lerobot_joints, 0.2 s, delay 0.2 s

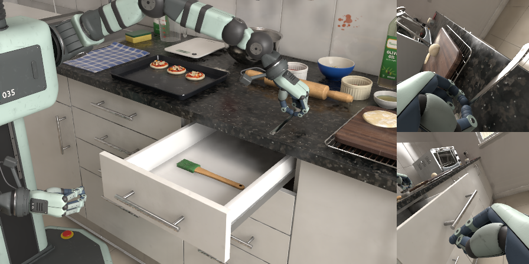R joints 77 55 42 125 -45 8 -44, 394 -47 780, 0 98 -21, 100 0 0, 0, tips 11 42 101, 17 37 103, 3 42 105, -10 42 102. L joints 123 17 -8 55 0 -26 -19, 696 414 897, 4 17 -98, -100 -6 -5, 0, tips 15 -32 89, 16 -45 92, 5 -37 54, -8 -36 48. Torso joints 598. Camera 1155 -564 1391, -55 70 -46, 78 62 0
{"right_j1.pos": 76.9, "right_j2.pos": 55.2, "right_j3.pos": 41.6, "right_j4.pos": 125.3, "right_j5.pos": -45.2, "right_j6.pos": 8.4, "right_j7.pos": -43.7, "right_grip.pos": 0, "right_thumb_x.pos": 10.6, "right_thumb_y.pos": 42.2, "right_thumb_z.pos": 101.5, "right_index_x.pos": 17.4, "right_index_y.pos": 36.9, "right_index_z.pos": 103.5, "right_middle_x.pos": 3.0, "right_middle_y.pos": 41.9, "right_middle_z.pos": 104.7, "right_ring_x.pos": -10.3, "right_ring_y.pos": 42.2, "right_ring_z.pos": 102.4, "left_j1.pos": 123.3, "left_j2.pos": 17.1, "left_j3.pos": -8.2, "left_j4.pos": 55.1, "left_j5.pos": -0.4, "left_j6.pos": -25.6, "left_j7.pos": -18.7, "left_grip.pos": 0, "left_thumb_x.pos": 14.9, "left_thumb_y.pos": -31.5, "left_thumb_z.pos": 89.3, "left_index_x.pos": 16.4, "left_index_y.pos": -44.9, "left_index_z.pos": 91.5, "left_middle_x.pos": 5.3, "left_middle_y.pos": -37.4, "left_middle_z.pos": 54.0, "left_ring_x.pos": -8.3, "left_ring_y.pos": -35.6, "left_ring_z.pos": 48.3, "t1.pos": 597.7}

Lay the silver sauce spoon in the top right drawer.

{"right_j1.pos": 76.9, "right_j2.pos": 55.2, "right_j3.pos": 41.6, "right_j4.pos": 125.3, "right_j5.pos": -45.1, "right_j6.pos": 8.4, "right_j7.pos": -43.7, "right_grip.pos": 0, "right_thumb_x.pos": 18.1, "right_thumb_y.pos": 70.6, "right_thumb_z.pos": 81.1, "right_index_x.pos": 15.6, "right_index_y.pos": 19.5, "right_index_z.pos": 92.6, "right_middle_x.pos": 4.4, "right_middle_y.pos": 30.5, "right_middle_z.pos": 98.0, "right_ring_x.pos": -10.3, "right_ring_y.pos": 42.4, "right_ring_z.pos": 102.4, "left_j1.pos": 129.2, "left_j2.pos": 10.2, "left_j3.pos": -7.5, "left_j4.pos": 66.9, "left_j5.pos": 10.9, "left_j6.pos": -21.3, "left_j7.pos": -8.3, "left_grip.pos": 0, "left_thumb_x.pos": 15.3, "left_thumb_y.pos": -34.2, "left_thumb_z.pos": 88.2, "left_index_x.pos": 16.8, "left_index_y.pos": -41.9, "left_index_z.pos": 89.7, "left_middle_x.pos": 5.3, "left_middle_y.pos": -37.5, "left_middle_z.pos": 54.0, "left_ring_x.pos": -8.3, "left_ring_y.pos": -34.8, "left_ring_z.pos": 49.0, "t1.pos": 597.7}
